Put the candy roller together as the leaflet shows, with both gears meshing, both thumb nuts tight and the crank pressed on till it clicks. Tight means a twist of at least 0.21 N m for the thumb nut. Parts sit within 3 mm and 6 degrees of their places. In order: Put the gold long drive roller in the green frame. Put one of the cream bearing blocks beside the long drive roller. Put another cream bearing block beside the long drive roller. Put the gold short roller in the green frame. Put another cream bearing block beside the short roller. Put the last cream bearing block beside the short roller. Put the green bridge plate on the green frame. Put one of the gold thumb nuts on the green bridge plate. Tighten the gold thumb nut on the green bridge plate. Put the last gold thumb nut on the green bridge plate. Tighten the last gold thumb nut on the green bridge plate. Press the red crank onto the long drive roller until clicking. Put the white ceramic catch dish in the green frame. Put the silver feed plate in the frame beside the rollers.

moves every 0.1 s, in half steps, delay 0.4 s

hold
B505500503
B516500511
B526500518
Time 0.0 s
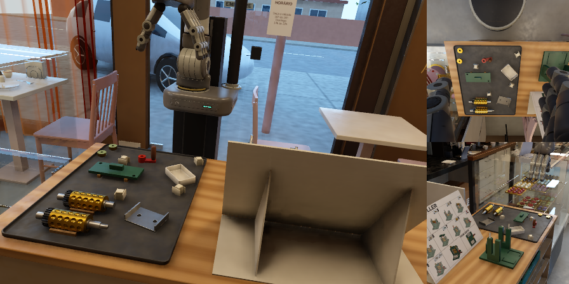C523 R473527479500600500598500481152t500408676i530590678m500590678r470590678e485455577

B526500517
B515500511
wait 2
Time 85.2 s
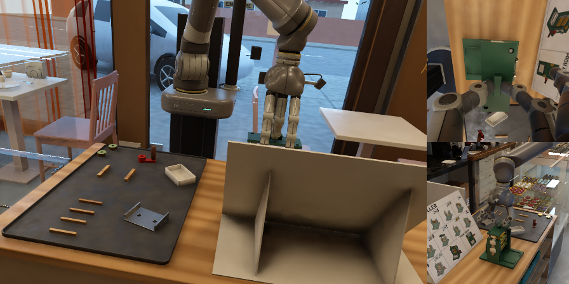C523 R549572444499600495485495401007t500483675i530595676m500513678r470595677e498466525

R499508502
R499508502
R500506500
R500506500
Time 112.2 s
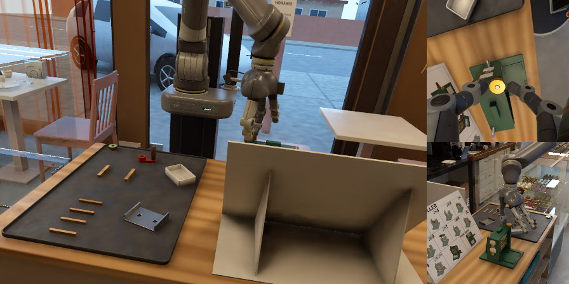C523 R535577452499600500538500593032t500471676i530625657m500527678r470624657e486464526

hold
R500500500500502500500t500505500m500496500
hold
R500500500500504500500t500505500m500496500
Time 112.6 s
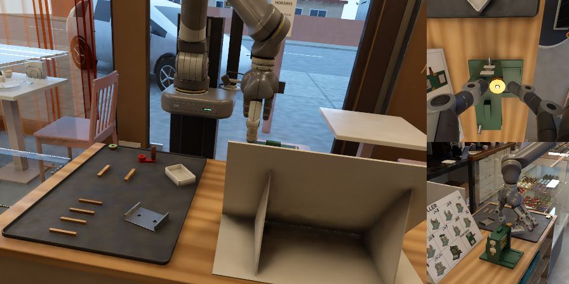C523 R535577452499600500520500598032t500471676i530625657m500527678r470624657e485465526

Rt500502499m500497499
R500500500500502500500t500510496i500497502m500486495r500496504
R500500500500502500500t500517493i500494505m500474489r500493506
R500498500500502500500t500521491i500493506m500470486r500493506
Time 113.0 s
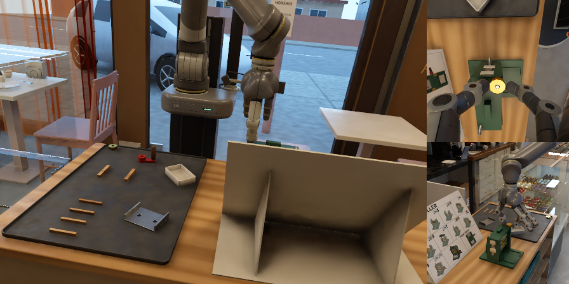C523 R535577452499600500521500598026t500474676i530625657m500524678r470624657e485465526

R500498500500502500500t500522491i500492506m500469486r500492506
R500498500500502500500t500521492i500492506m500471487r500492506
R500498500500502500500i500492506r500492506
R500498500500502500500t500519492i500492505r500492505
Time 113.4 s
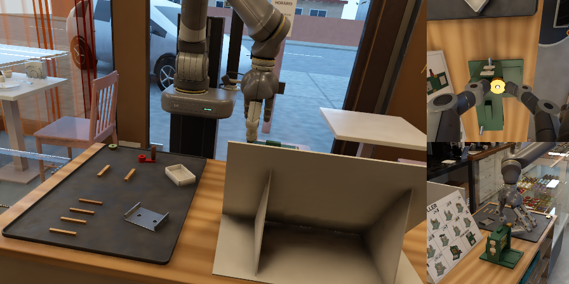C523 R535577452499600500523500597022t500476675i530621660m500521677r470620661e485465526

R499498502498506499500t500519493i500492505m500472488r500492505
R499498502498522499500t500518493i500493504m500473488r500492505
R500498500500542500500i500492504r500492505
R500498500500568500500
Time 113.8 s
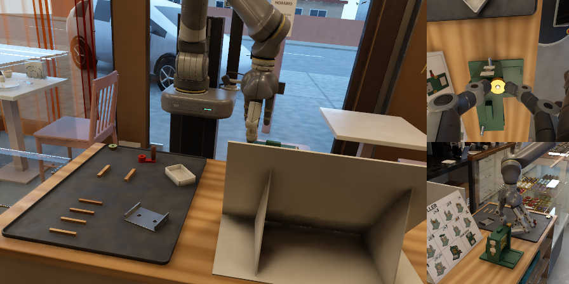C523 R535577452499600500525500597021t500477675i530611668m500521677r470611668e485465526

R500498500500590500500t500518493i500494503m500474489
R500498500500598500500i500494503r500499500
R500498500500600500500m500475489
R499498502498600499500t500517494i500497501r500499500
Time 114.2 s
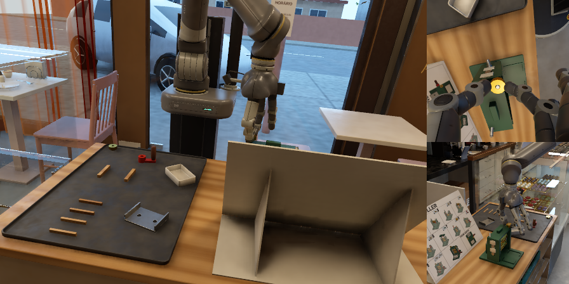C523 R535577452500600500548500588021t500477675i530601673m500521677r470601674e486464526

R499498502498600499500r500497501
R499498502500598500500
R500498500500598500500m500475490r500497501
R499498502500600500500
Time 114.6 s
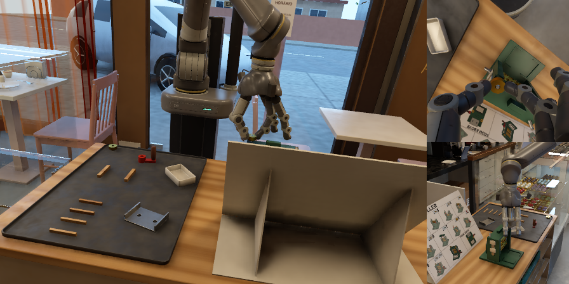C523 R535577452500600500595500531021t500477675i530595676m500521677r470599675e489464527

R499498502500600500500
R500500500500600500500t500515494m500476490
R500498500500600500500m500477491
R500498500498600499500t500514495m500478491
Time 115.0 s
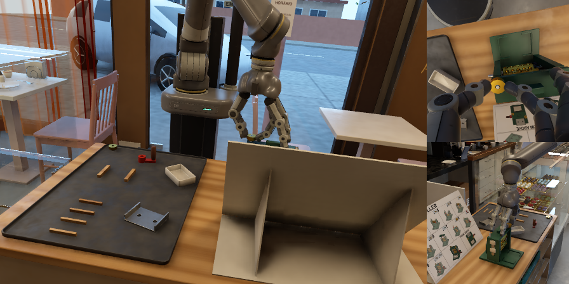C523 R535577452499600500590500456021t500477675i530594676m500521677r470595676e492463529

R500500500498600499500
R500498500500600500500m500479492
R500500500500600500500
R500500500498600499500
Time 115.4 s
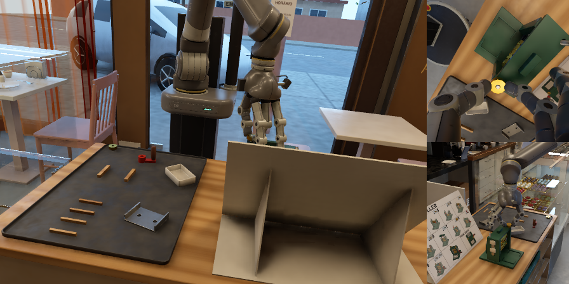C523 R535577452499600500533500406021t500477675i530594676m500521677r470595676e494463530

R500498500498600499500t500513495
R500500500500598500500
R500500500500600500500
R500500500500600500500
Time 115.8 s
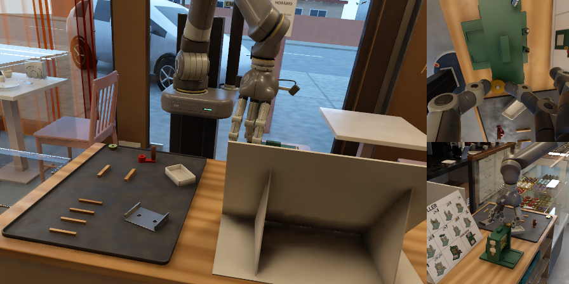C523 R535577452499600500466500406021t500477675i530594676m500521677r470595676e497463531

R500500500500600500500
R500500500498600499500
R499498502498600499500
R499498502500598500500
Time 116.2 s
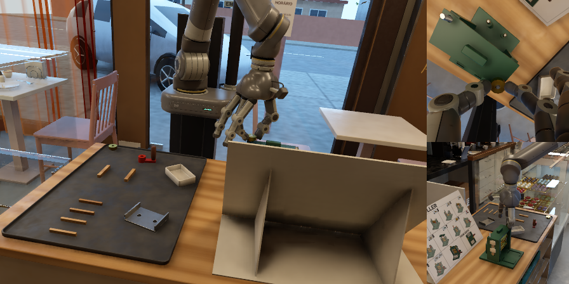C523 R535577452499600500406499466021t500477675i530594676m500521677r470595676e499463532

R500500500500588500500
R500500500500572500500m500480492
R499500502500544500500
R499500502500518500500
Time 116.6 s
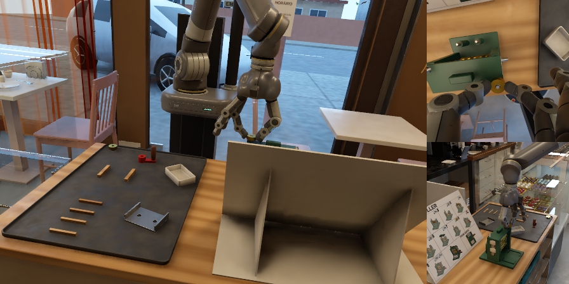C523 R535577452500600500409500541021t500477675i530594676m500521677r470595676e501463534

hold
hold
R500500500500498500500t500509497m500487495
R500500500500496500500t500502499m500497499
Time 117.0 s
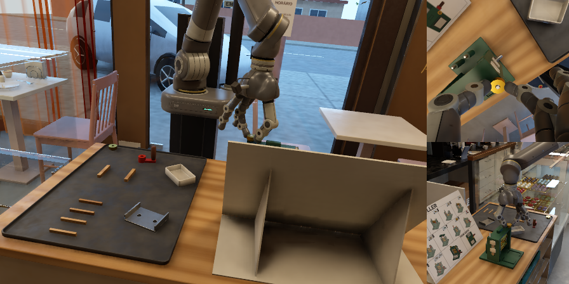C523 R535577452500600500437500577021t500477675i530594676m500521677r470595676e503463534

Rt500499500m500501500
R499498502500494500500t500497500m500502500
R499498502500476500500t500497500m500503500
R500500500500452500500
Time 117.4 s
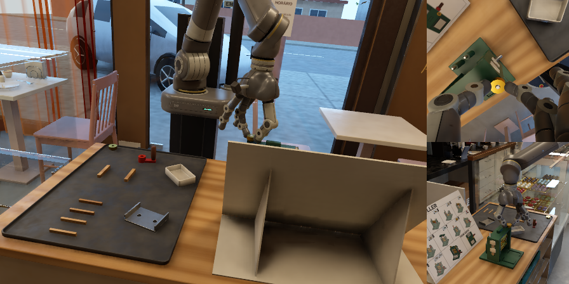C523 R535577452500600500437500577021t500477675i530594676m500521677r470595676e503463534

R499500497500428500500
R500500500500408500500t500498500i500514493m500502500r500514493
R500500500500402500500i500520489r500520489
R500500500500400500500i500522486r500522486
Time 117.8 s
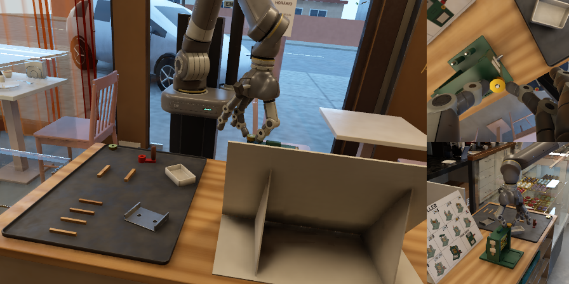C523 R535577452500600500426500567027t500473675i530594676m500524677r470595676e503463534

R501500498500400500500i500516489r500515489
R500500500500400500500i500511491m500501501r500511491
R500500500502400501500i500506495
R500500500502400501500i500502498r500504497
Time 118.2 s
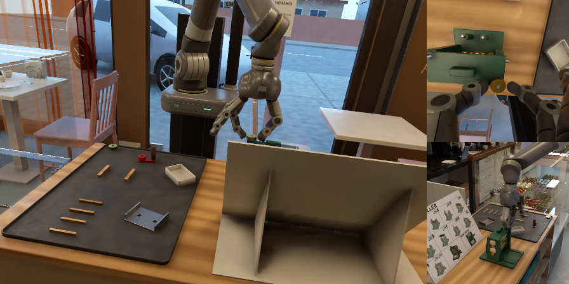C523 R535577452500600500400500504031t500472675i530609669m500526677r470610669e501463533

R500500500500402500500r500502498
R499500502500400500500i500505496
R497498501500400500500
R498500499502400501500
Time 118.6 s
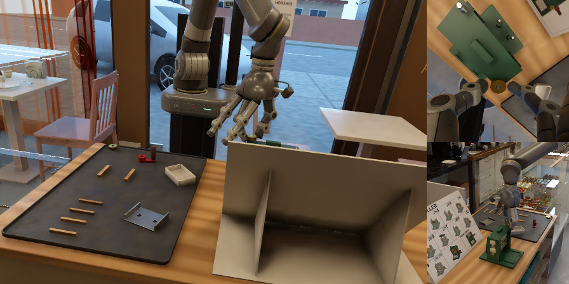C523 R535577452499600500426499432033t500471675i530620661m500527678r470623658e498463532

R500500500502402501500i500501499
R500500500500402500500
R500500500500400500500
R498500499502400501500
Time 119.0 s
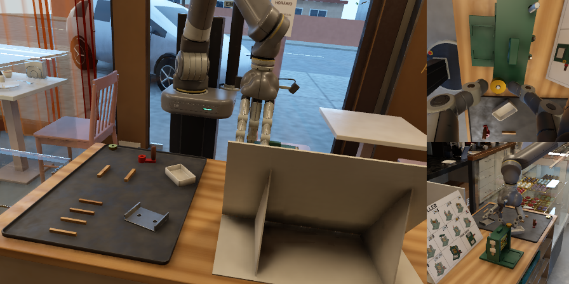C523 R535577452499600499485499401033t500471675i530624658m500527678r470624657e496463531

R498500499502400501500
R500500500500400500500
R500498500500402500500
R500500500500402500500
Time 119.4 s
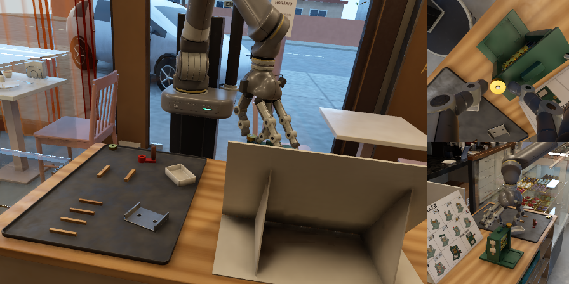C523 R535577452499600500566500425033t500471675i530625657m500527678r470624657e493463530

R501500498502400501500
R498500499502400501500
R498500499500402500500
R499500502500402500500
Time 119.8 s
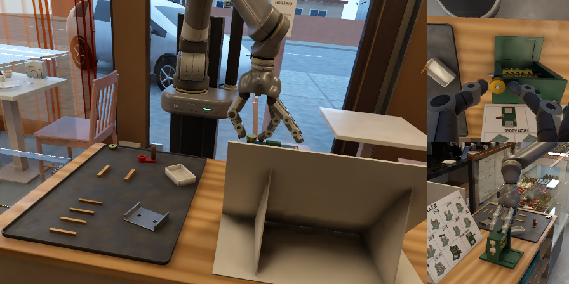C523 R535577452500600499600500493032t500471675i530625657m500527678r470624657e491464529

R500500500500400500500e493502495
R500500500500412500500
R500500500500428500500
R500500500500456500500
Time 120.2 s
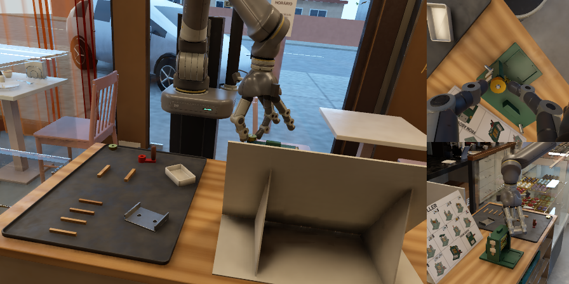C523 R534577452500600500576500565032t500471675i530625657m500527678r470624657e488464527

R501500498500484500500
hold
hold
Rt500501501m500498500
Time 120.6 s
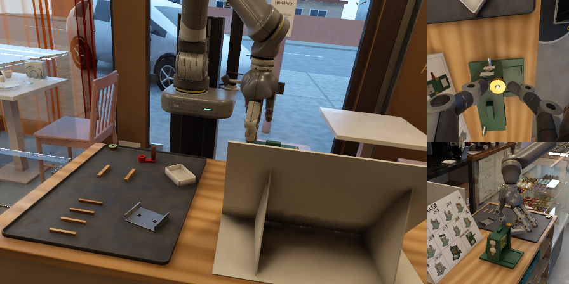C523 R534577452500600500524500597032t500471675i530625657m500527678r470624657e486464526

R499500502500502500500t500504501m500494500
hold
R500498500500502500500t500501500m500498500
Rt500506498i500498502m500491497r500498502
R500500500500502500500t500512496i500494505m500482493r500495504
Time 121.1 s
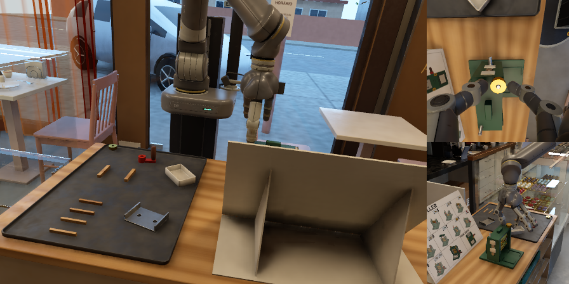C523 R535577452500600500521500598032t500471675i530625657m500527678r470624657e486465526

R498500499500504500500t500514495i500493506m500479491r500493506
Rt500512495i500492506m500481492r500492506
R500498500500502500500t500512496i500492506m500480493r500492506
R500498500500502500500i500492506m500481493r500492506
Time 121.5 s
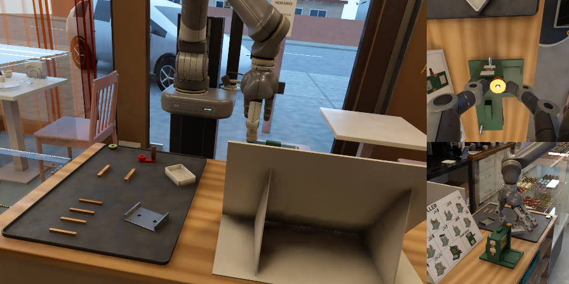C523 R535577452500600500522500597026t500474676i530624657m500523679r470624657e486465526

R500498500500502500500i500492505r500492505
R500500500500506500500i500492505r500492505
R500500500500522500500i500492505r500492505
R500498500500542500500t500511496i500492505r500492504
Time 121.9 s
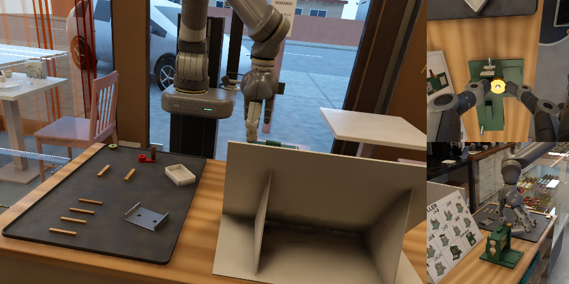C523 R535577452500600500524500597022t500476675i530615665m500522678r470615664e486465526

R500498500500568500500i500493504m500482493r500492504
R500500500500588500500i500496502r500493504
R500500500500598500500
R500498500499600502500i500498501r500496502
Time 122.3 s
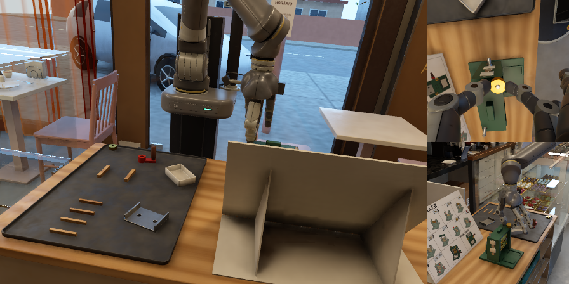C523 R535577452500600500532500595022t500476675i530606671m500522678r470606670e486465526

R500498500499600502500
R500500500498600499500
R499498502498600499500
R499498502500600500500
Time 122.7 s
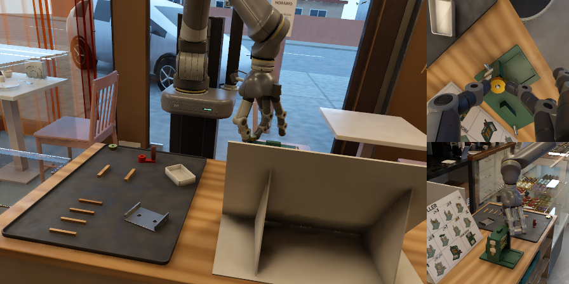C523 R535577452500600500582500557022t500476675i530599675m500522678r470598675e489464527

R500498500500598500500
R500498500500600500500t500512496i500499500m500481493
R502498501498600499500
R502498501498600499500
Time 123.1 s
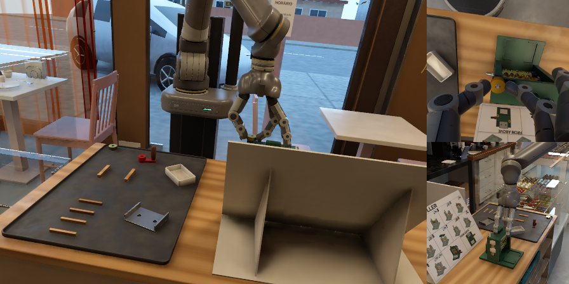C523 R535577452499600500599500483022t500476675i530598675m500521678r470595676e491464529

R502498501500600500500i500498501
R502498501500600500500
R502498501498600499500t500511496m500483493
R502498501498598499500
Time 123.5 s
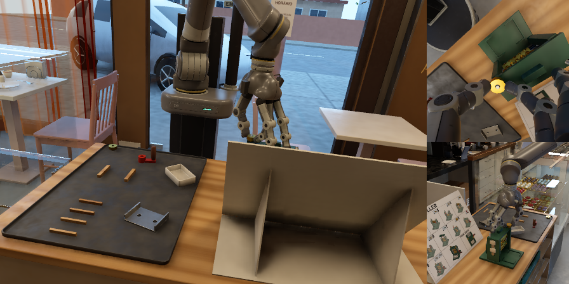C523 R535577452499600500559500419022t500476675i530597676m500521678r470595676e494463530

R502498501500600500500m500483494
R503500499500600500500
R503500499498600499500m500482493
R500498500498598499500
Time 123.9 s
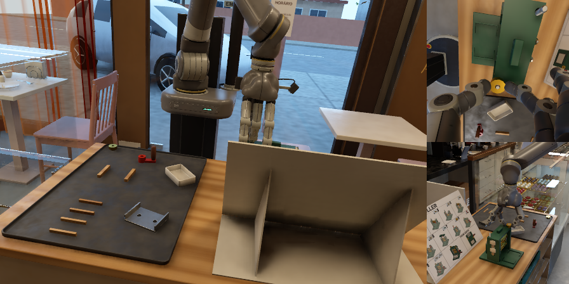C523 R535577452499600500485500401022t500476675i530595676m500521678r470595676e496463531

R501498498498598499500
R501500498500600500500
R501498498500600500500
R501498498500600500500
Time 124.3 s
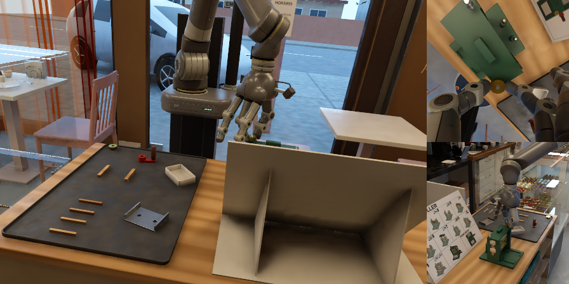C523 R535577452499600500420500440022t500476675i530595677m500522678r470595676e499463532

R501498498498600499500
R501498498498588499500
R501500498500572500500
R501500498500544500500
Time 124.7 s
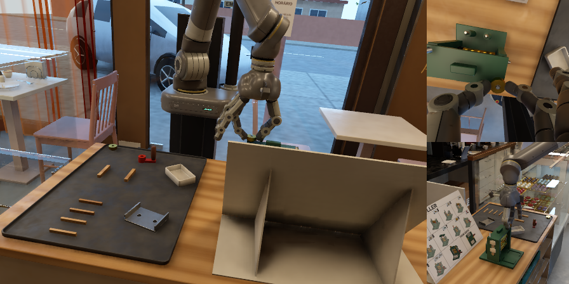C523 R535577452500600500401500513022t500476675i530595677m500521678r470595676e501463533

R501498498499516502500
hold
hold
Rt500507498m500487496
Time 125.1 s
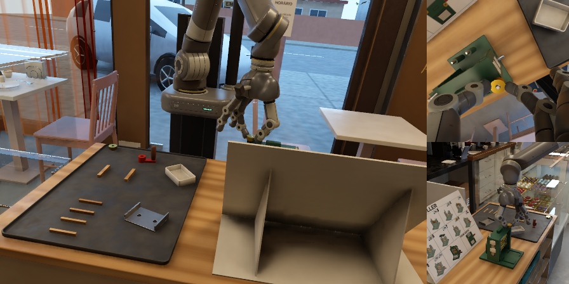C523 R535577452500600500431500573022t500476675i530595677m500522678r470595676e504463534

Rt500502499m500497499
R500498500500496500500t500499500m500501500
R500500500500492500500t500497500m500502500
R498500499500474500500t500496500m500503500
R498500499500452500500
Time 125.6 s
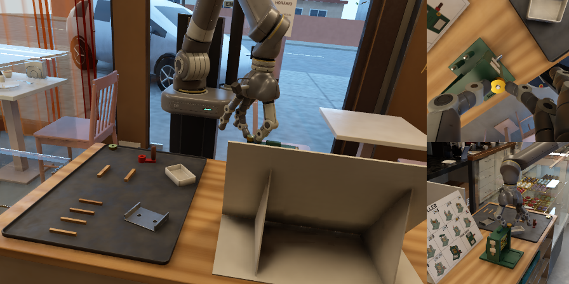C523 R535577452499600500437499578022t500476675i530595677m500522678r470595676e504464534

R498500499500428500500i500505497r500505498
R499500502500410500500i500517491r500517491
R499500502500402500500t500499501i500517491m500501500r500520489
R500500500503402499500i500516490r500519488
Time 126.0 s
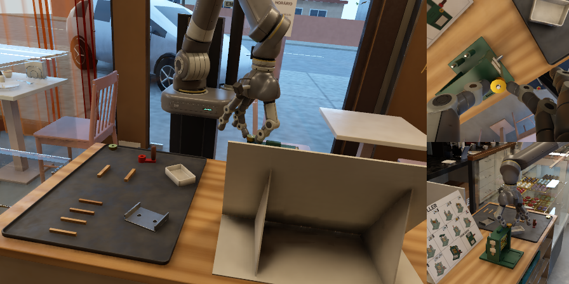C523 R535577452499600500430499571027t500474675i530595677m500525678r470595676e504463534

R500500500502402501500i500510492r500514490
R500500500500402500500t500499500r500509492
R500498500501402498500i500506495r500505495
R498500499500402500500r500503497
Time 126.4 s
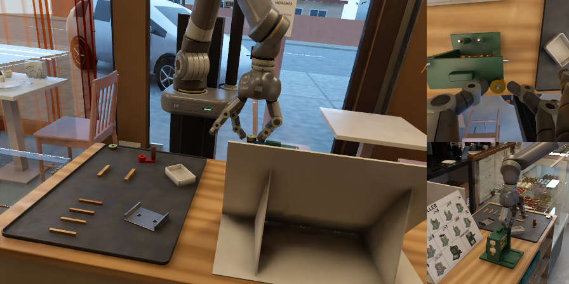C523 R535577452499600499401499514031t500472675i530609669m500526678r470609669e501463534

R498502499500402500500
R500500500502402501500i500506495
R500498500502404501500
R500500500500402500500
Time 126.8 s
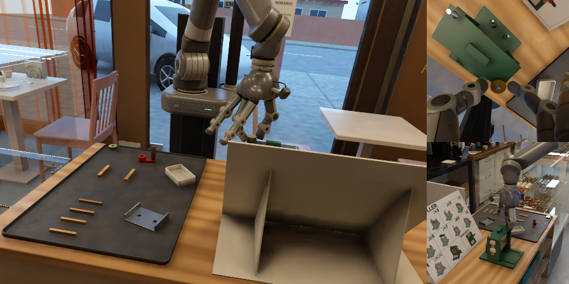C523 R535577452500600500419500442033t500471676i530614666m500527678r470622659e499463532

R499500502500402500500i500505496
R499500502500404500500i500505496
R500500500502402501500i500505496
R500500500502402501500i500504496
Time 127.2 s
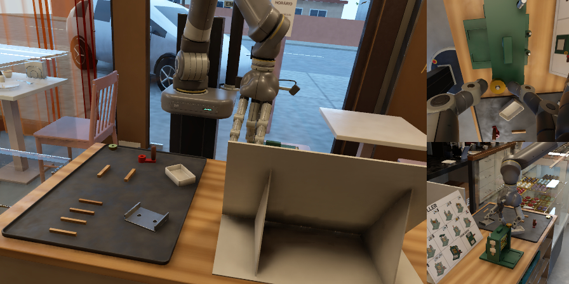C523 R535577452499600500481500402033t500470676i530618663m500527678r470624657e496463531

R500500500500402500500
R498500499500402500500i500503497
R500498500500402500500i500503497
R500500500500404500500m500501500
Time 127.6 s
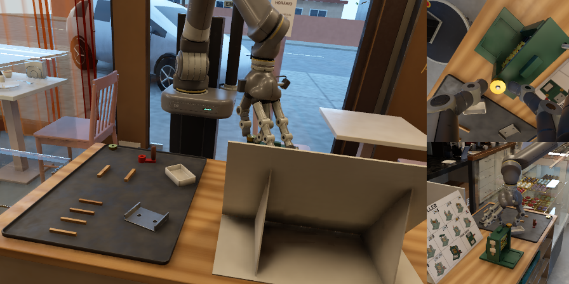C523 R535577452500600500546500411033t500470676i530622660m500527678r470624657e494463530

R500500500502404501500
R498500499502402501500
R498500499500402500500i500503497
R499500502500404500500
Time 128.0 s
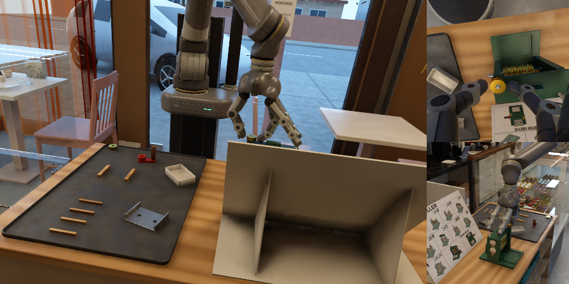C523 R535577452500600500595500468033t500470676i530621660m500526678r470624657e491464529

R499500502500404500500
R500500500500402500500i500503497
R500500500500412500500
R500500500500430500500i500503497
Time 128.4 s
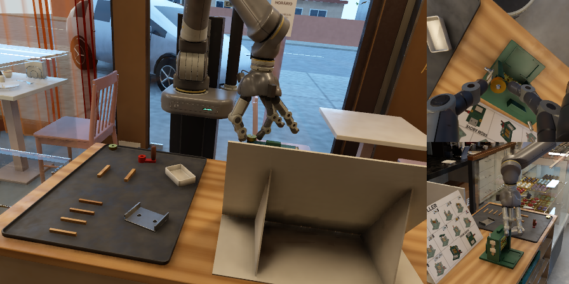C523 R534577452500600500586500551033t500470676i530620661m500527678r470624657e488464527

R500500500500454500500i500506494
hold
hold
Rt500501500m500499500
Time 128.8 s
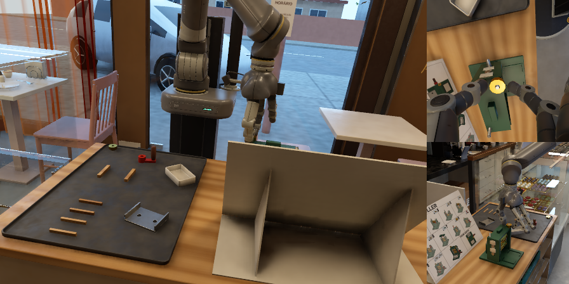C523 R535577452500600500531500595033t500470676i530618662m500527678r470624657e485464526

Rt500505500m500495500
hold
R500500500500502500500t500505500m500495500
Rt500507498i500504496m500490497r500498502
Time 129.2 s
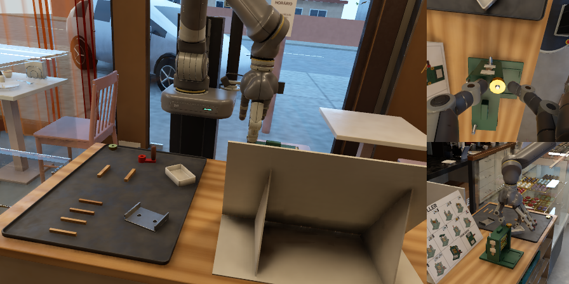C523 R534577452500600500510500599033t500470676i530619662m500527678r470624657e485465526

R500500500500502500500t500513495i500501499m500480492r500494505
R500500500500504500500t500516494i500497503m500476490r500493506
Rt500513495i500495504m500480492r500492506
R500498500500502500500t500514495i500494504m500480492r500492506
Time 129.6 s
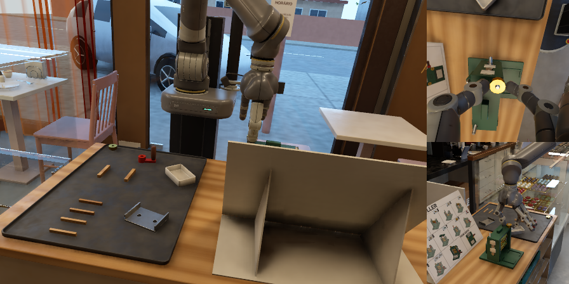C523 R535577452500600500511500599026t500474676i530619662m500523678r470624657e485465525

R500498500500502500500t500513496i500494504m500481493r500492506
R500498500500502500500i500495503r500492505
R500498500500504500500t500512496i500493504m500482493r500492505
R500498500500506500500i500493504r500492505
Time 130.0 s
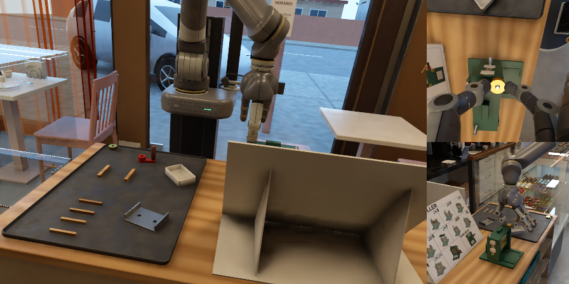C523 R535577452500600500513500599021t500476675i530615665m500521677r470618663e485465525

R500498500500520500500t500511496i500493504m500483494r500492505
R500498500500540500500i500494503m500484494r500492504
R499498502500568500500t500510496i500495502r500494503
R499498502500590500500t500510497i500496502m500485495r500495502
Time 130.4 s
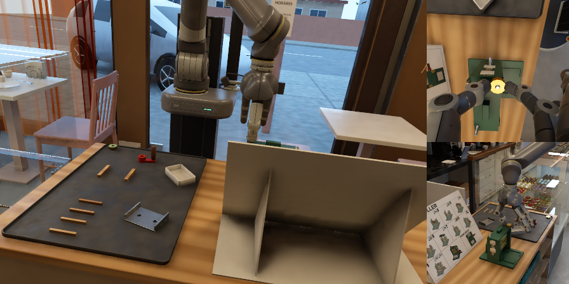C523 R535577452500600500515500599021t500476676i530608670m500521678r470608669e485465525

R499498502499598502500i500496502r500496502
R499498502499598502500i500496502
R499500502498598499500
R499500502498600499500t500509497m500486495
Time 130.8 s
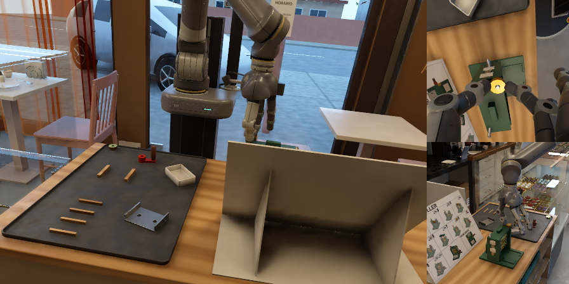C523 R535577452500600500545500589022t500476676i530599674m500521678r470598675e486465526

R499498502500598500500m500487495
R500500500500598500500t500508497
R499498502500600500500m500488496
R499498502500598500500
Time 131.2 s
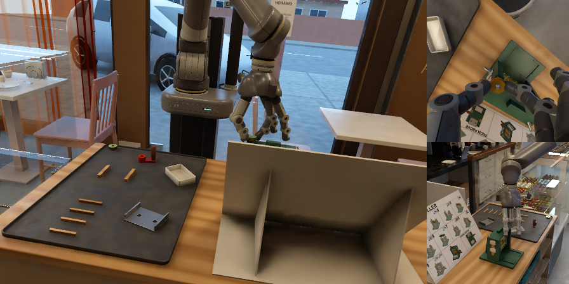C523 R535577452500600500594501533022t500476676i530595676m500521678r470595676e489464528

R499500502500598500500t500509497m500486495
R499498502498598499500
R499498502498598499500
R499498502500600500500
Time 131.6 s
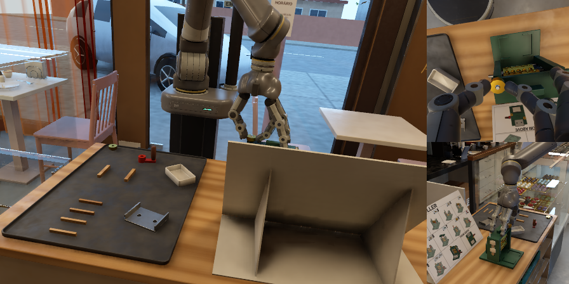C523 R535577452499600500591501458022t500476676i530595677m500521678r470595676e492464529

R500500500500600500500
R500500500500598500500
R499498502498598499500
R500500500498592499500
